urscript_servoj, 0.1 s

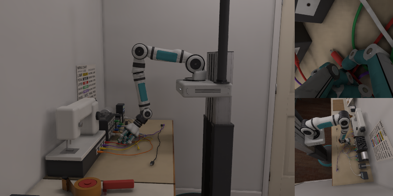R joints 6 71 119 -21 -51 -149, 529 23 7, 63 21 -75, -76 37 -54, 24, tips 0 25 112, 9 -4 132, -16 -18 80, -8 7 132, -27 -9 146. Torso joints 814. Base. Camera 384 1657 561, -1 -99 -15, -100 1 0
servoj([0.1000, 1.2376, 2.0856, -0.3604, -0.8983, -2.6036])
rq_move(216)
set_thumb([0.000, 0.025, 0.112])
set_index([0.009, -0.004, 0.132])
set_middle([-0.016, -0.018, 0.080])
set_ring([-0.008, 0.007, 0.132])
set_little([-0.027, -0.009, 0.146])
set_torso([0.814])
set_base([0.000, 0.000, 0.0000])

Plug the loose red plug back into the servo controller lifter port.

servoj([0.0987, 1.2481, 2.0778, -0.3571, -0.9010, -2.6070])
rq_move(222)
set_thumb([0.000, 0.028, 0.107])
set_index([0.002, -0.001, 0.125])
set_middle([-0.013, -0.018, 0.088])
set_ring([-0.001, 0.002, 0.125])
set_base([0.000, 0.000, -0.0001])
